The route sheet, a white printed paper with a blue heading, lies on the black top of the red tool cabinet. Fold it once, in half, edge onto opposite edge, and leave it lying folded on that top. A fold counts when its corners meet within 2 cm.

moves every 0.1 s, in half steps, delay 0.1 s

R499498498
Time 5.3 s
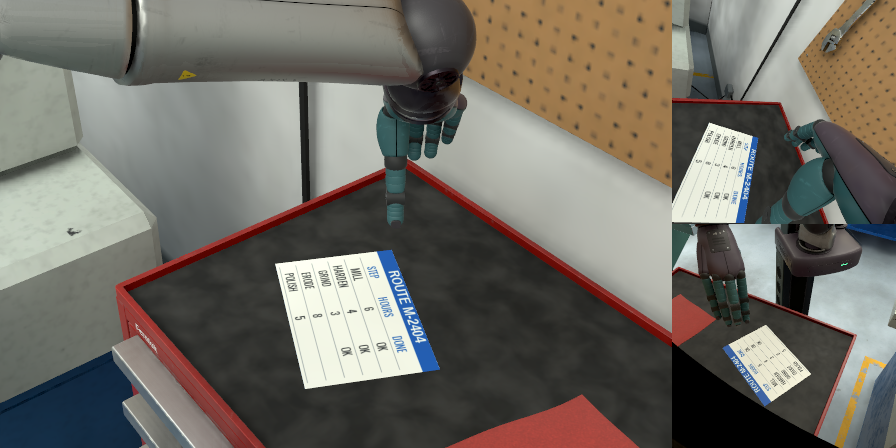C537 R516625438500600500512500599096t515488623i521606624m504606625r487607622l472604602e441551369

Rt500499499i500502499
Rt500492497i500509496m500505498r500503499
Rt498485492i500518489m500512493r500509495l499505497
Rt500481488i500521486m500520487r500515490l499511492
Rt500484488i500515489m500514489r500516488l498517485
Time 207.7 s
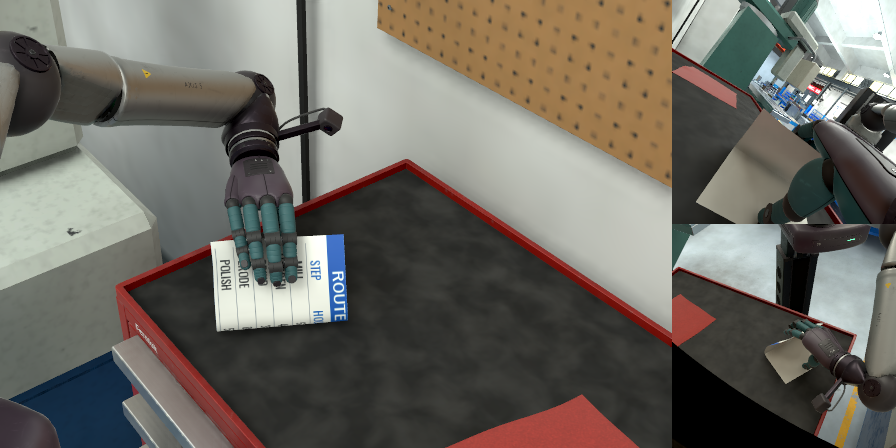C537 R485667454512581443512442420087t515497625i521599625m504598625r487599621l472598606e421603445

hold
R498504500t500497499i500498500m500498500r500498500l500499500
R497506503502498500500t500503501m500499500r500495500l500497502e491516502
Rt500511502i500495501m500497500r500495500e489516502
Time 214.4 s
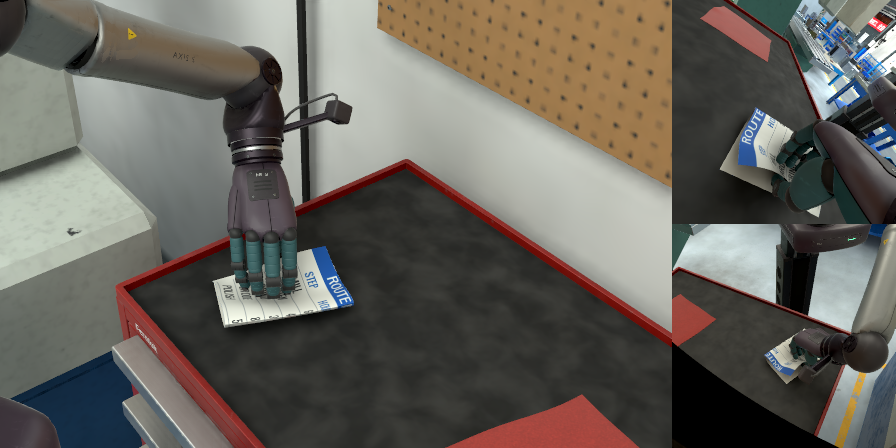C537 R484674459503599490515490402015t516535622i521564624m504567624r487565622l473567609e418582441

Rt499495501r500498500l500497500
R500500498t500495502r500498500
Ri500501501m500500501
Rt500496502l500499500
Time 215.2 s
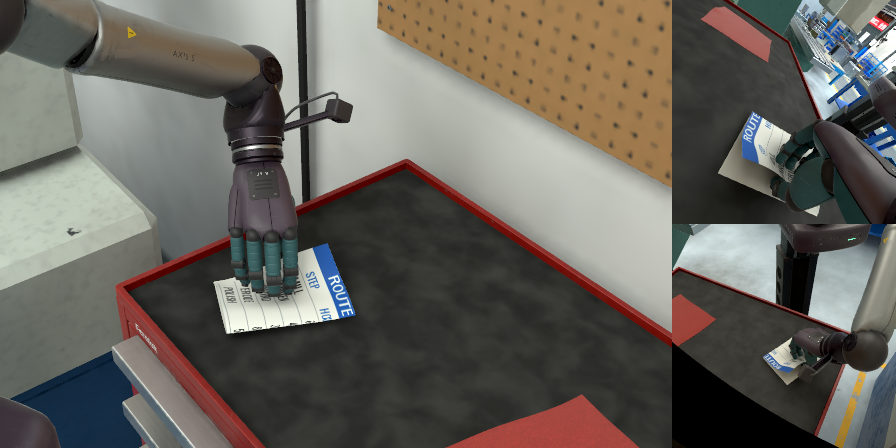C537 R484674459503599490515490402017t515533623i521564625m504565625r487560622l472562609e418582440

Rt500497501m500499500r500499500l500499500
Rl500499500
R502502499498494501500t500496501m500501500r500501500l500501500
R504500499493484502500t500493501i500504500m500504500r500506500l500506500
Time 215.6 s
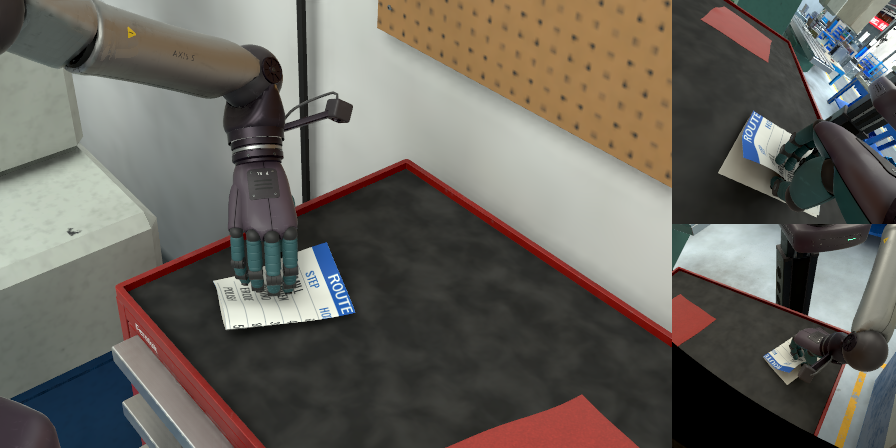C537 R484674459503599490515490402016t515533623i521563625m504563625r487559622l472560609e418582440

R504500499491478502500t500490501i500507500m500507500r500509500l499511500
R505502497493476502500i500507500m500506500r500510500l500511500
R505502497498480501500t500491501m500504500r500508500
Rt500491501
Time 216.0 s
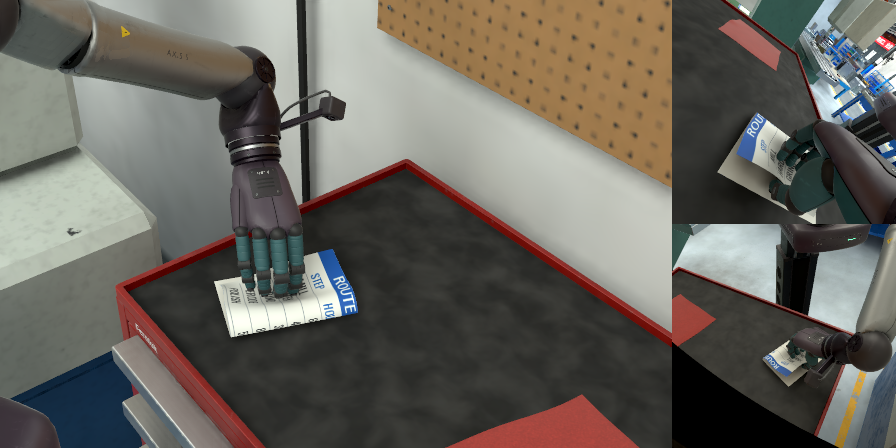C537 R485674459503599487527486405027t516528624i521570625m504570625r487569622l472572609e416582441

Rt499491501
Rt499491501
Rt500491501
Rt500492501
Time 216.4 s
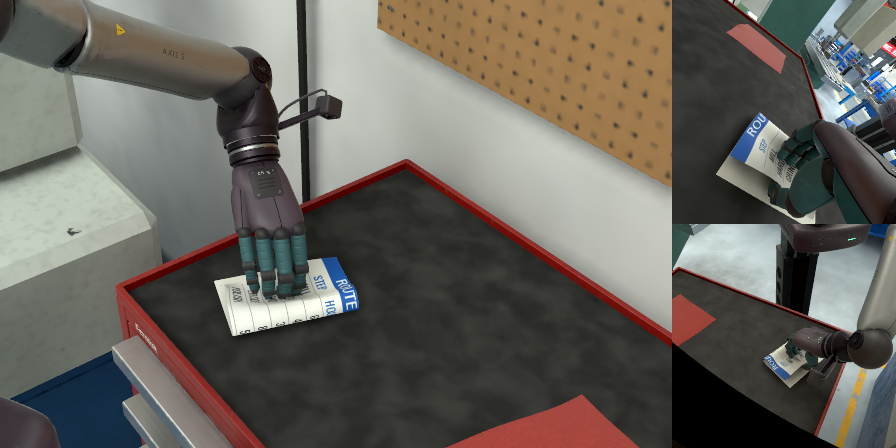C537 R485674459503599487531487406032t515524624i521571625m504571625r487572622l472573609e416581440

hold
Rt500491501i500502500m500502500r500502500l500502500
R499506496504500499500t500490501i500503500m500503500l500503500
R499508494509498498500m500502500
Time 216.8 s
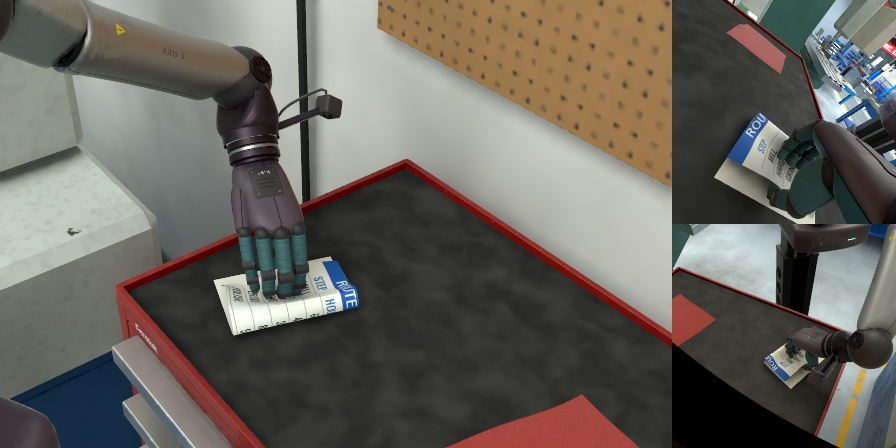C537 R485673459503599487531487406036t515521624i521572625m504572625r487573622l472574609e415581440

R500510492513498499500t500488500i500504500m500503500r500504500l500504500
R500510490512498501500i500502500m500501500r500502500l500502500
R502510490t500486500i500505500m500505500r500505500l500505500
R502508490506500501500i500502500m500503500r500502500l500502500
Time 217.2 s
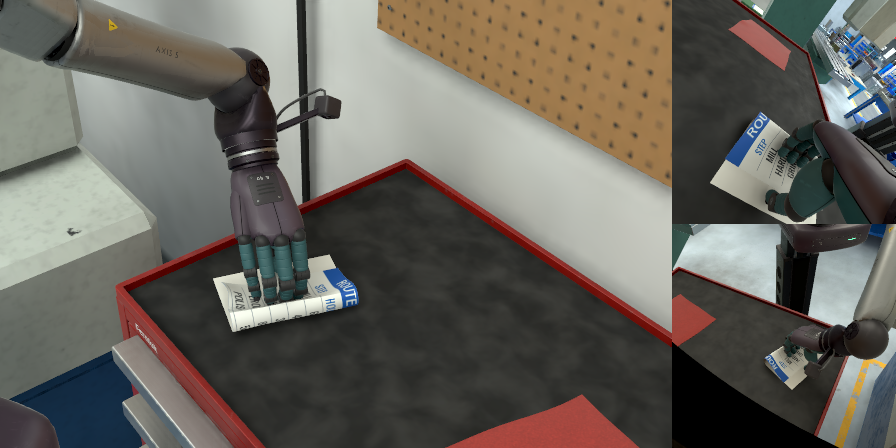C537 R486674458504600494531493405043t515517624i521575625m504575625r487576622l472578609e414578439

R502508492t500486500i500506500m500509500r500505500l500505500
R502508492i500505500m500508500
R501508494m500507500
Rt501498500i500500501m500501500r500496500l500496500
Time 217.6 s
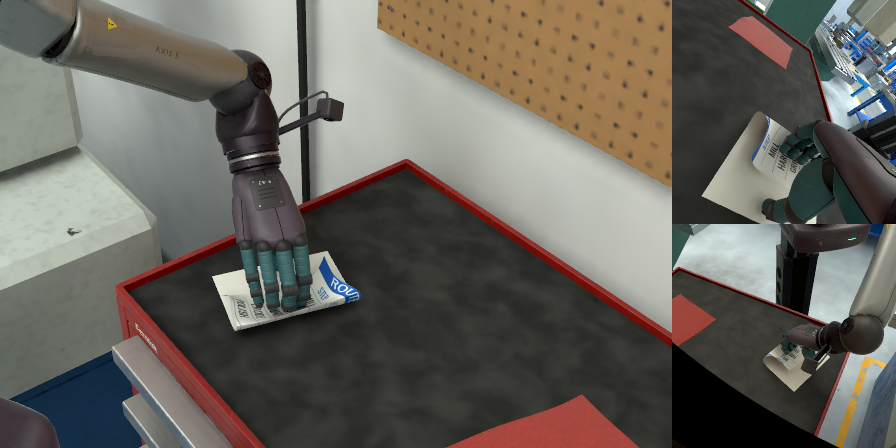C537 R486674457503600497531496405062t514506624i521582625m504583625r487581622l472584610e414576438

Rt501510500i500495500m500497500r500495500l500494500
Rt501517500i500492500m500494500
R499506496t501519499i500492499r500498500
Rm500496500
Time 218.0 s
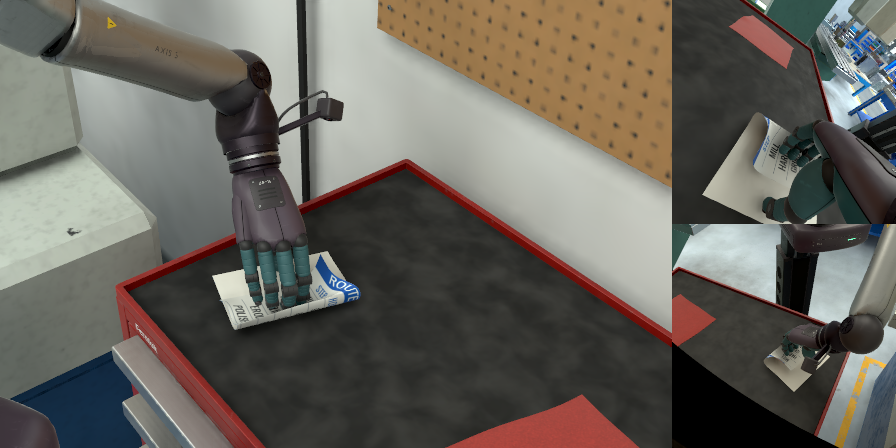C537 R486674457503600497532497405057t515508624i521580626m504580625r487577622l472578610e414576438

Ri500495499m500496500r500495500l500496500
Rt500503500i500496500m500496500r500494500l500494500
Rt500500501i500498500r500494500l501494500
Rm500497500r500496500l501496500
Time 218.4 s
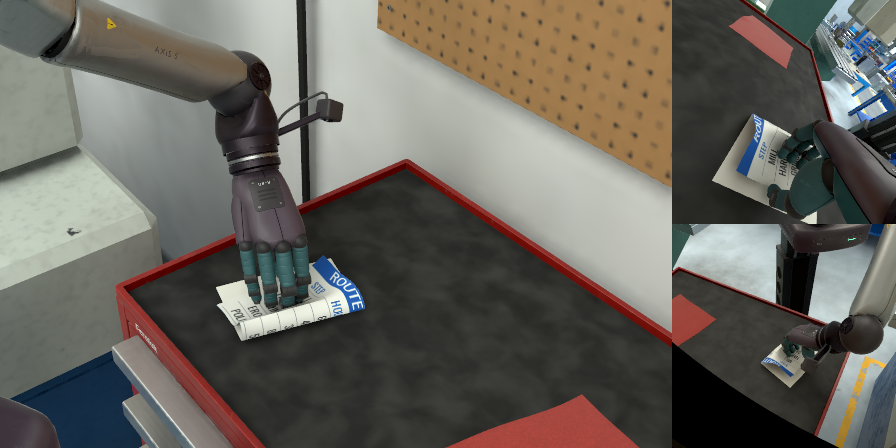C537 R486674457503600497531496405035t515523623i521572625m504574625r487571622l472573610e414576438

Ri500499500r500497500l500497500
Rt500499500r500497500
Rm500499500l500498500
hold
Rt500498501
R502504492t500495501i500504501m500503501r500505500l500505500
R502502490498500501500t500492501i500508501m500507501r500511500l500511500
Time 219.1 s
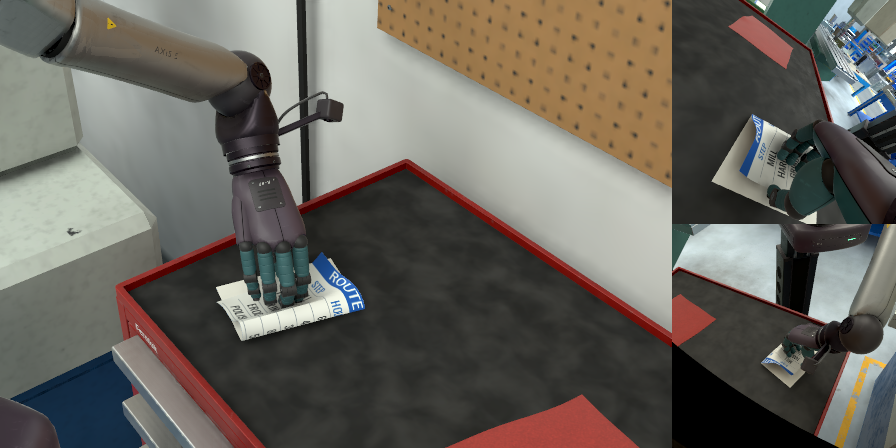C537 R486674457503600497531496405034t515522624i521570625m504572625r487567622l472569610e414576438

Rt500488500i500513500m500512500r500515500l500517500
Rt500488500m500511500r500513500
Rt500488500m500509500
R499502496t500491500i500502500m500506500
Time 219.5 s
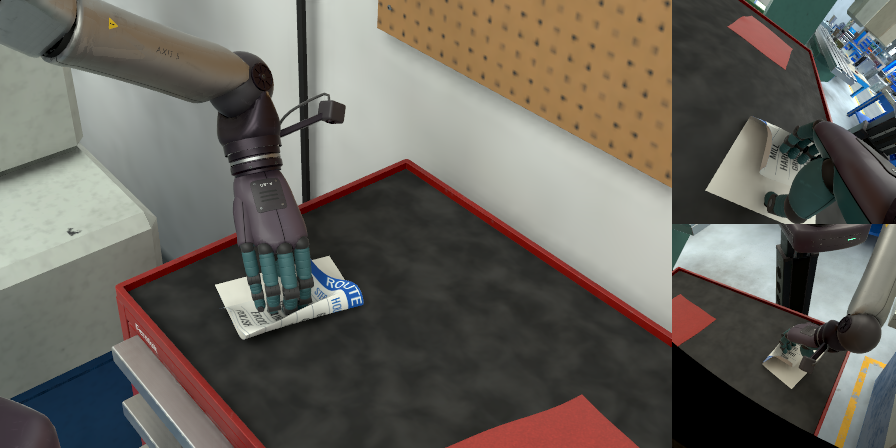C537 R486674456503600496532496405056t515513624i521583625m504584625r487583622l472586610e414576438

Rt500493500
Rt500495500m500499500
Rm500497500
Rt499498500m500499500
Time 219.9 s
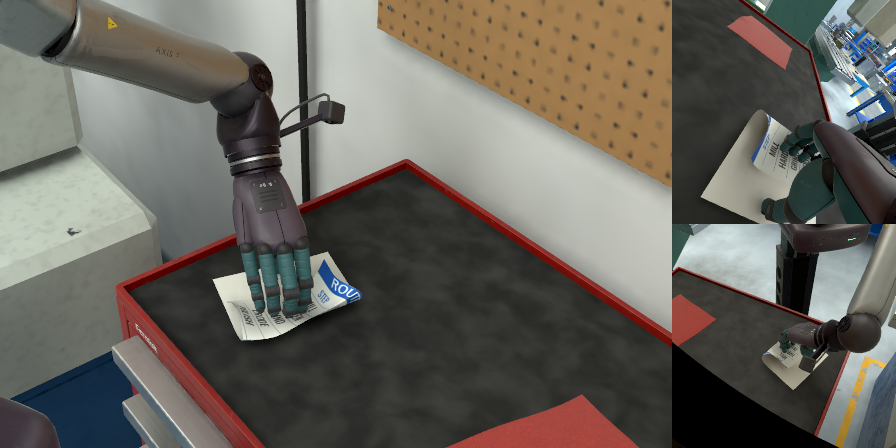C537 R486674455503600496532496405064t515506624i521584625m504587625r487584622l472587610e414575438

Rt500503500i500499500m500501500r500496500l500496500
Rt500504500
hold
Rt500504500
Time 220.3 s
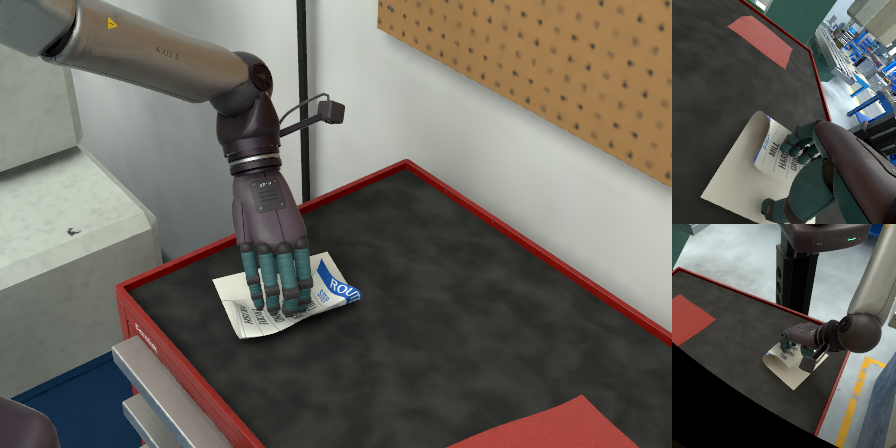C537 R486674456503600496532496405064t515507624i521584625m504586625r487582622l472583610e414575438

Ri500499500r500499500l500499500
Rm500499500
Rr500499500
hold
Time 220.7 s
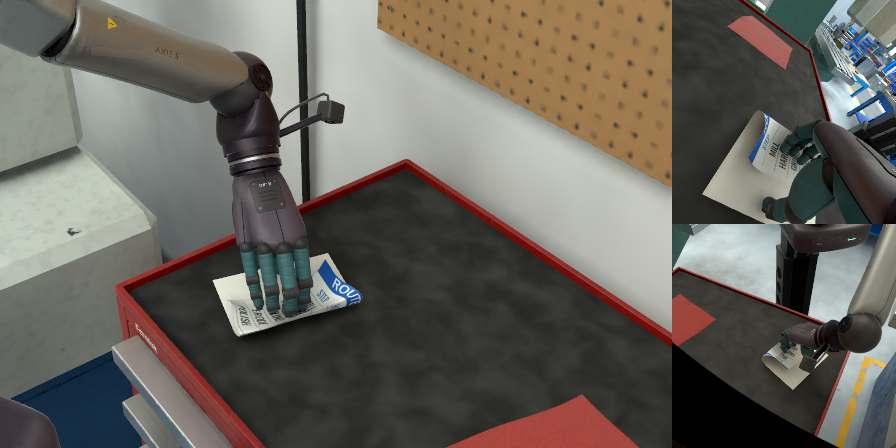C537 R486674456503600496532496405061t515508624i521583625m504586625r487580622l472582610e414575438

Ri500499500r500499500l500499500
hold
R500502498494502499500
R500496502483502494500t500501500i500501500r500502500l500503500
R501494504471502491500t500497500i500505500m500502500r500508500l501506500
R501492506469500491500t500496500i500506500m500503500r500510500l501506500
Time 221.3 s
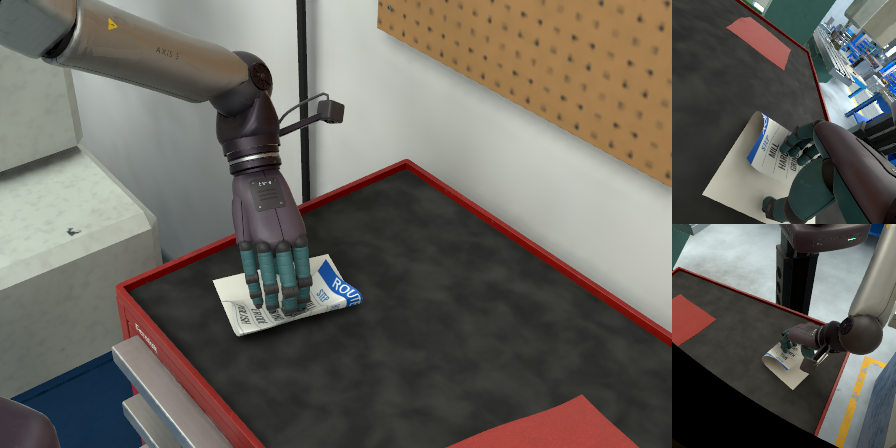C537 R486674456504600493531493405061t515509624i521582625m504586625r487580622l472582610e414577439

R501492502471500491500i500505500l500507499
R500494500473500492500t500495501l500504499
R500494500475500492500t501493501i500503500m500503500r500503500l500504499
R500494500477500492500
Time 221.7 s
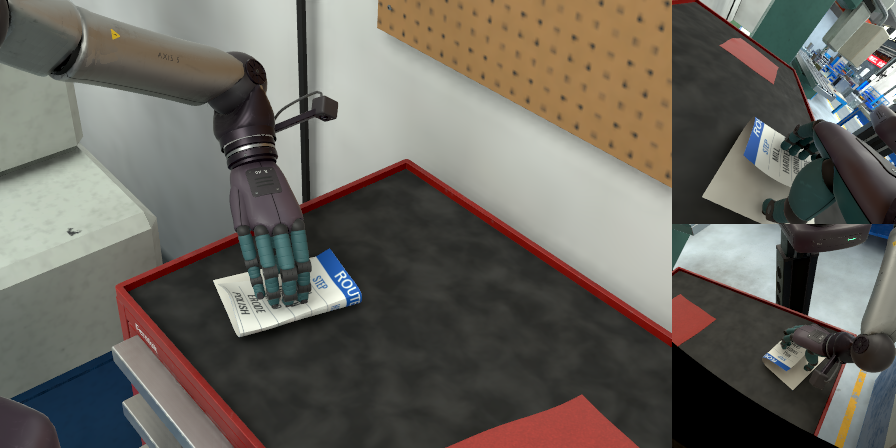C537 R486672456509597477530475408067t514506624i521588625m504589625r487589622l473590609e414585441

R500494500477500492500t501491499i500504500m500504500r500504500l500504498
R500496498477500492500t501491499
R500496498479500493500t501489499i500504500m500504500r500504500l499505498
R501496496485500494500t501490499
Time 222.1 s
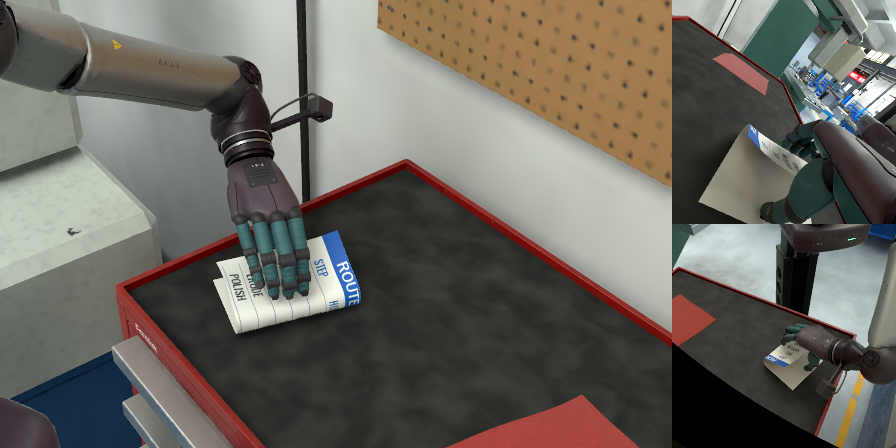C537 R486670456513593464529462412075t515502625i521593625m504593625r487593622l473592608e414591443

R501498496489500495500t501488498i500504500m500504500r500504500l499506498
R501498496490500498500
R501498496490500498500t501488498i500504500m500504500r500504500l500504498
R501498494490500498500t501490498
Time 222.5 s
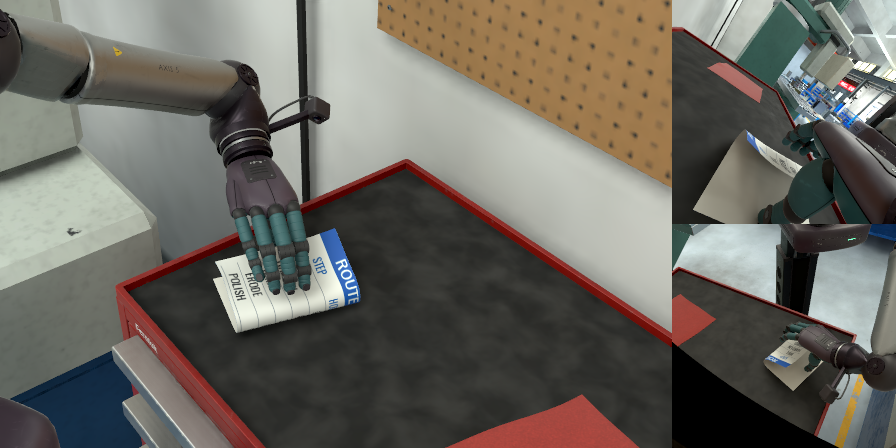C537 R486669456515589458528455415087t515495624i521597625m504597625r487598622l472597606e414594443

R501500494492500498500l500502499
R501502496494500499500
Rt501497499
Rt501498499
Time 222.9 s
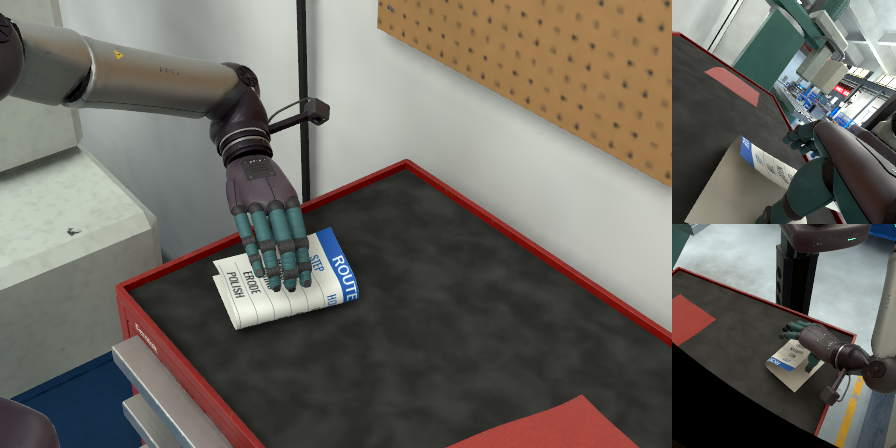C537 R487668455516588455527452417095t515489623i521600625m504599625r487600622l472600605e414595444

Rt501499500
Rt501500500
Rt500501500
R499502498500498500500t500504501i500499500m500499500r500494500l500495502
R494500499504494501500t500510502i500496501m500498500
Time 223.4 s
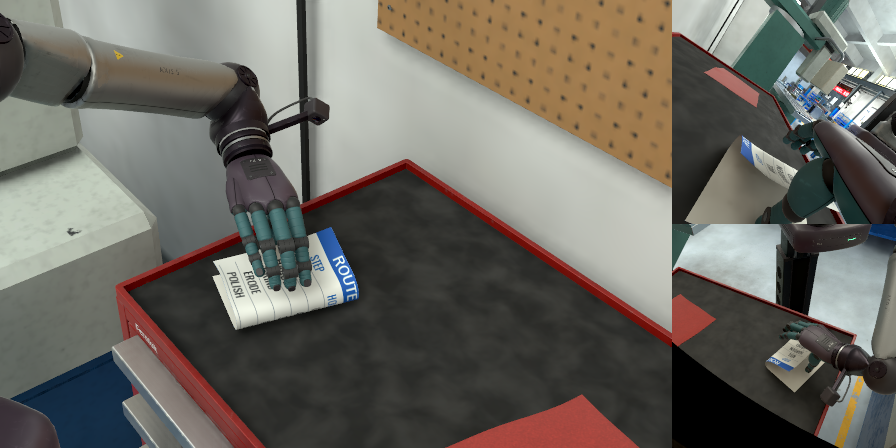C537 R487668455516587454527451417095t515490623i521600625m504599625r487600622l472600605e414596444

R492496500506490501500t500513503i500495501m500496500r500495500l500496502
R494492499t500503500i500498500m500497500r500501500l500501500
R497492495t500501499i500498499m500496500r500499500l500499500
R502492492i500498499l500499500
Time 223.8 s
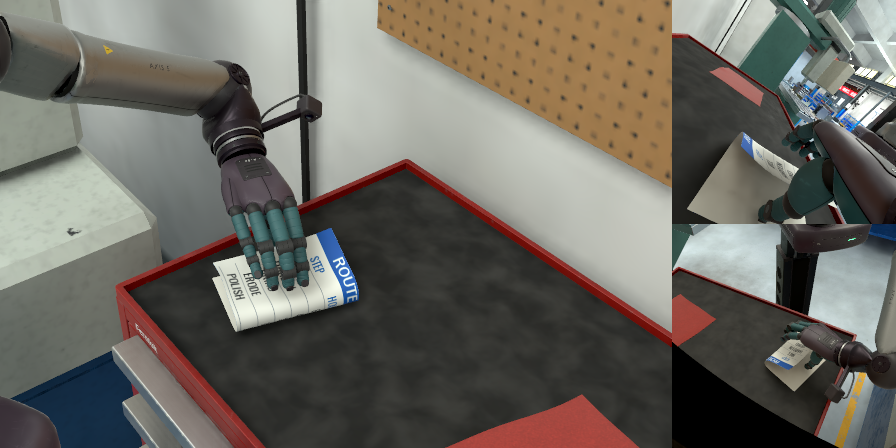C537 R485667456518589457531454417081t515500626i521595626m504596625r487594622l472596607e411593443

R504492493t500502499i500496499m500495500r500496500l500498501
R504492493i500499500m500499500l500498501
R502492492t500505500i500497500m500498500r500495500l500496502
R502494492t499503500i500496500m500497500r500498500
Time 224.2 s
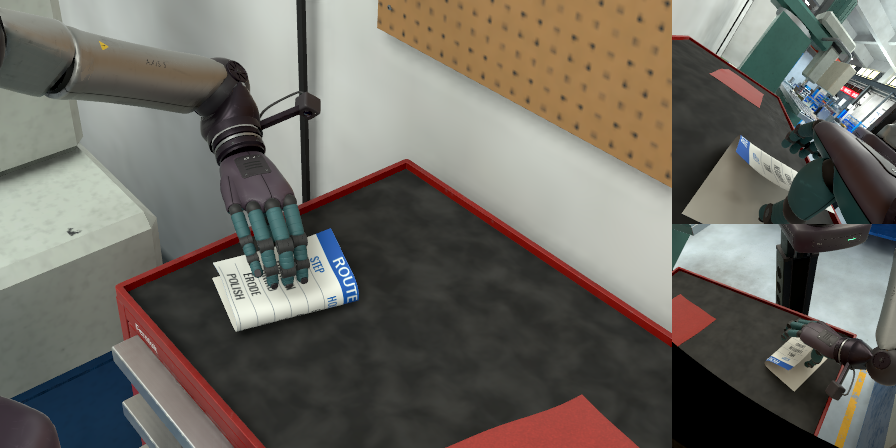C537 R486666455518589458531454417076t516501624i521592625m504592625r487592622l472594607e411592443

R502494492t499506500i500494500m500495500r500496500l500495501
R503494495t500505500i500495500m500495500r500496500
R503494497t500506500i500494500m500495500r500496500l500495500
R501492496t500505500m500495500r500496500
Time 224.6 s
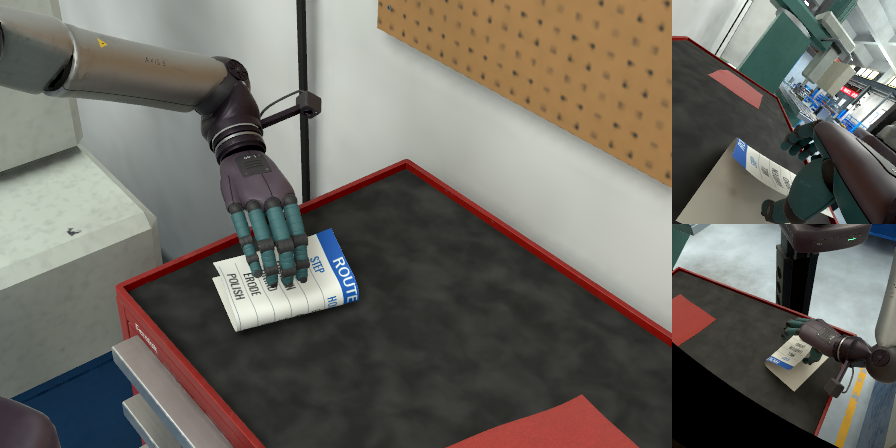C537 R486665454518589457531454417066t515506624i521586625m504587625r487587622l472588609e410591443

R501492496t500505500m500499500r500494500l500495500
R501492496t500502500i500497500m500498500r500498500l500497500
R501492496t500504500i500495500m500495500r500495500l500496500
R501492496498500500500t500504500i500495500m500495500
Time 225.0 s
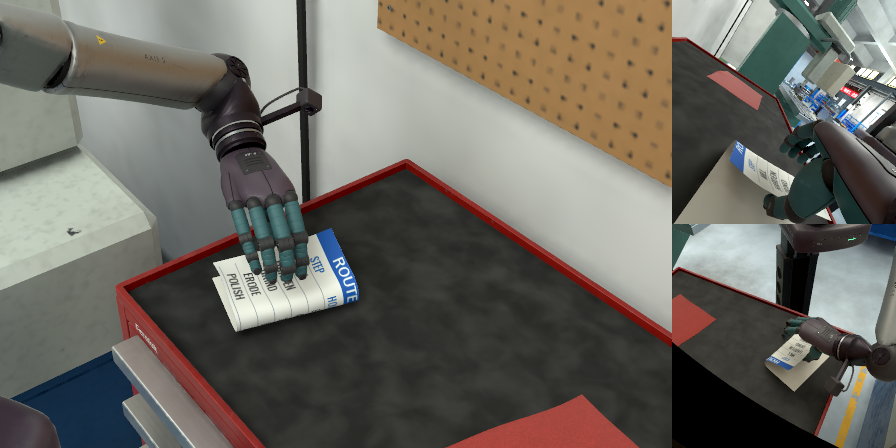C537 R486664454518589457531454417056t515512624i521582625m504584625r487581622l472582609e410590442

R501490496t500504500i500495500m500495500r500495500l500495500
R501492494t500504500i500496500m500495500r500496500
R501490494t500504500i500496500m500495500r500494500l500495500
R502490492t500504500i500496500m500495500
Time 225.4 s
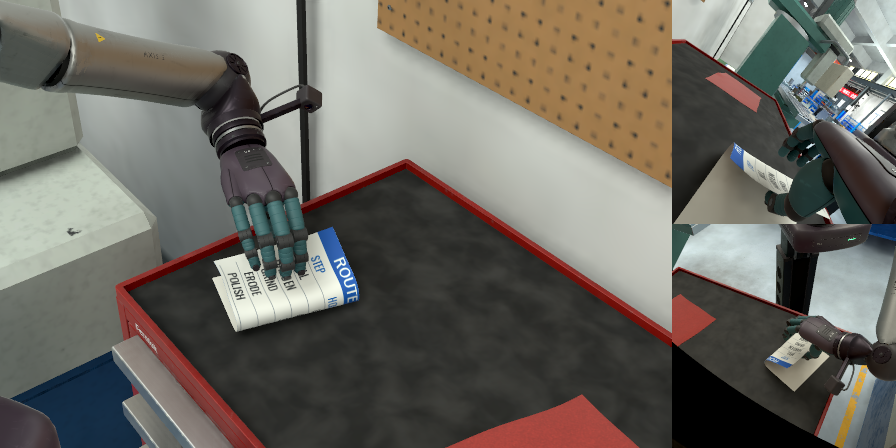C537 R486663453518588457531453417046t515516624i521576625m504578625r487577622l472578609e410589442

R504490493t500504500i500496500m500495500r500494500l500495500
R504490493t500504500i500496500m500495500
R504490493t500504500i500496500m500495500r500495500l500495500
R502492492498500500500t500504500i500496500m500495500
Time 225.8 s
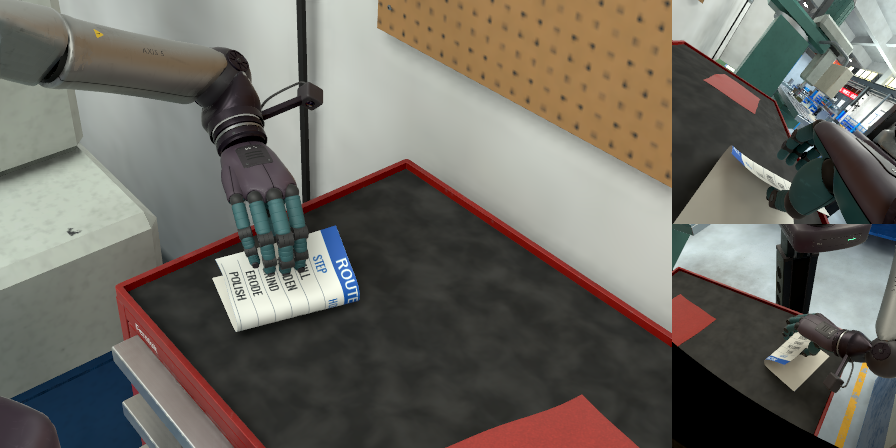C537 R487661453518588457531453417036t515520624i521571625m504571625r487570622l472573609e410588442

R502494490t500504500i500496500m500495500r500495500l500495500
R502494490t500504500i500496500m500496500
R504494491t500504500i500496500m500495500r500495500l501495500
R504494493498500500500t500504500i500496500m500496500
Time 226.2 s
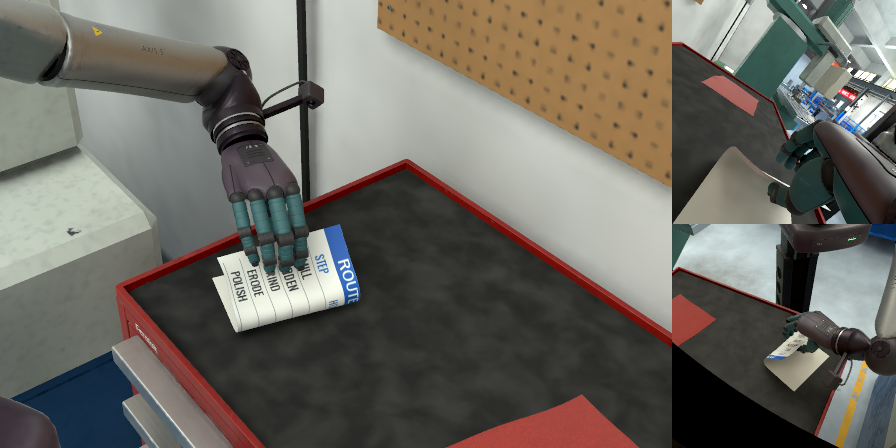C537 R487660451518588456531452418024t515526624i521565625m504564625r487564622l472567609e409588442

R504496493t500504500i500496500m500495500r500495500l500495500
R504498491498500500500t500505500i500496500
R502500490496500499500t500505500i500496500m500495500r500494500l500495500
R502502492t500505500i500496500m500495500r500494500l500495500
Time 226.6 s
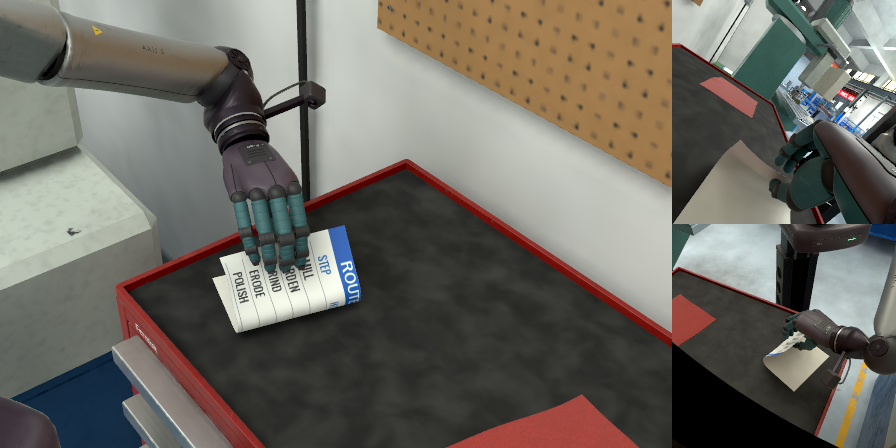C537 R488659450518587455531451418014t515531624i521560625m504559625r487559622l472561609e409587442

R501502494496500499500t500505500i500495500m500495500r500494499l500495500
Rt500505500i500495500m500495500r500494499l500495500
Rt500505500i500495500m500495500r500494500l500495500
Rt499505500i500495500m500495500l500495500
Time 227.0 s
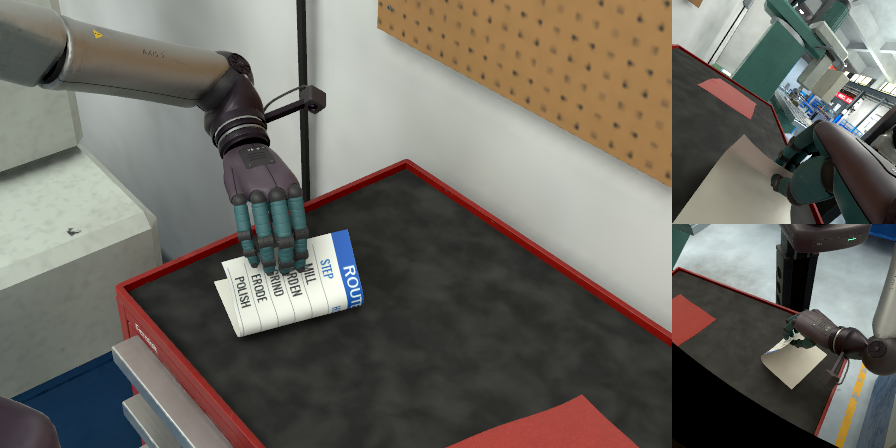C537 R488660449519586453531449419002t516537624i521555625m504553625r487552621l472555609e409588442

Rt499505500i500495500m500495500l501496500
Rt500507500i500494499
Rt500508499
Rt500507497m500497498l500499500
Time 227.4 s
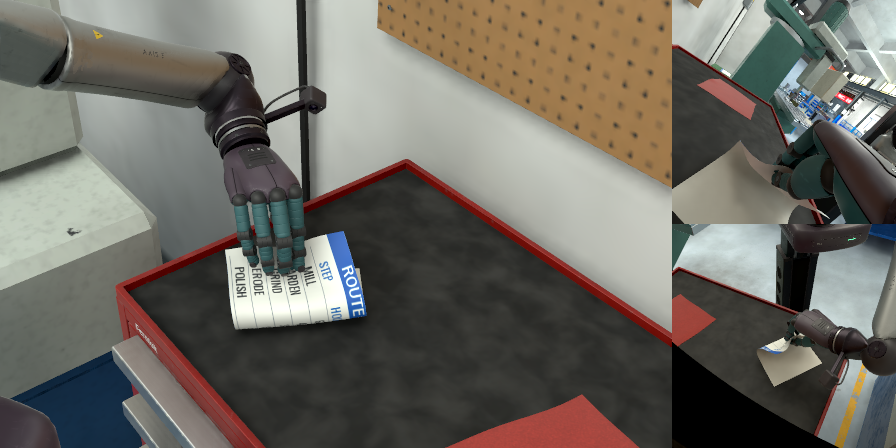C537 R488660449519586453531449419000t515539626i521551626m504549627r487547622l473550609e409588442

Rt501511495i499493497m501495497
Rt501515494i499490497m501494497
Rt501516495
hold
